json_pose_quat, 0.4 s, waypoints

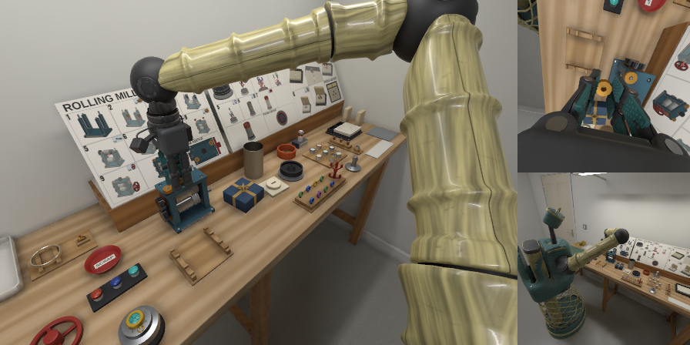R 645 -69 210, 0 0 -100, 96 26 0, 22. Base. Head -26 35. Camera 129 -39 568, 73 -35 -58, -44 -90 0
{"arm": {"position": [0.645, -0.069, 0.210], "rotation": [0.002, -0.607, -0.795, 0.000], "gripper": 0.022}, "base": [0.000, 0.000, 0.000], "head": [-0.451, 0.618]}

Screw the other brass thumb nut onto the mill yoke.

{"arm": {"position": [0.687, -0.097, 0.219], "rotation": [0.002, -0.424, -0.906, 0.000], "gripper": 0.012}, "head": [-0.449, 0.618]}
